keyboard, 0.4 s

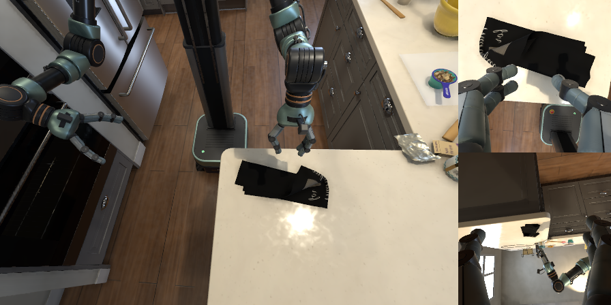R -422 511 342, 72 69 -6, 13 -5 99, 126, tips 0 -75 145, 12 74 147, -12 74 147. L 130 530 288, -2 93 -37, -100 -1 3, 44, tips 0 31 145, 12 -30 147, -12 -30 146. Camera 1586, -8 88 47, 100 9 0

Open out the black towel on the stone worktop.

L> d14 f15 s1 i3 q11 j2 x4 thumb 0 2 2 index 0 -2 2 middle 0 0 1
